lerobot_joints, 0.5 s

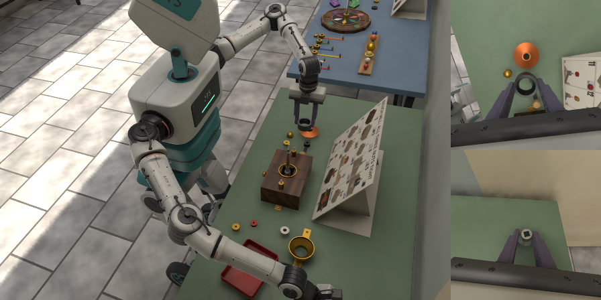R joints 79 43 -97 45 -95 33 14, 746 -471 31, 66 -8 -74, -11 -99 0, 31. L joints 114 55 -117 112 100 -79 -37, 426 262 108, 0 0 -100, 100 1 0, 54. Torso joints 326. Base. Camera 650 -856 1093, -33 62 -71, 92 39 -8
{"right_j1.pos": 79.2, "right_j2.pos": 43.1, "right_j3.pos": -96.8, "right_j4.pos": 44.7, "right_j5.pos": -95.2, "right_j6.pos": 33.2, "right_j7.pos": 14.0, "right_grip.pos": 25, "left_j1.pos": 114.2, "left_j2.pos": 54.8, "left_j3.pos": -117.0, "left_j4.pos": 111.6, "left_j5.pos": 100.3, "left_j6.pos": -78.7, "left_j7.pos": -36.9, "left_grip.pos": 42, "t1.pos": 326.2, "forward.pos": 0.0, "left.pos": 0.0, "turn_left.pos": 0.0}

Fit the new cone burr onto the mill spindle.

{"right_j1.pos": 82.0, "right_j2.pos": 45.4, "right_j3.pos": -97.2, "right_j4.pos": 49.1, "right_j5.pos": -96.8, "right_j6.pos": 35.7, "right_j7.pos": 16.0, "right_grip.pos": 9, "left_j1.pos": 114.4, "left_j2.pos": 54.9, "left_j3.pos": -117.0, "left_j4.pos": 111.8, "left_j5.pos": 100.4, "left_j6.pos": -78.8, "left_j7.pos": -36.8, "left_grip.pos": 34, "t1.pos": 326.3, "forward.pos": 0.0, "left.pos": 0.0, "turn_left.pos": 0.0}
